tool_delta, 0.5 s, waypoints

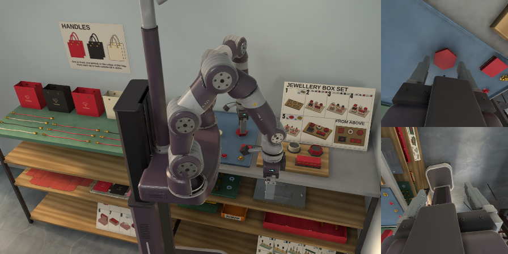R 220 871 893, 0 100 0, -15 0 -99, 94. L 210 1077 1541, 0 100 -1, 3 -1 -100, 68. Base. Camera 1122, -3 57 82, 100 6 0

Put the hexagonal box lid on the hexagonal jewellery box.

R500500500 L499501526500500500500 B500500500
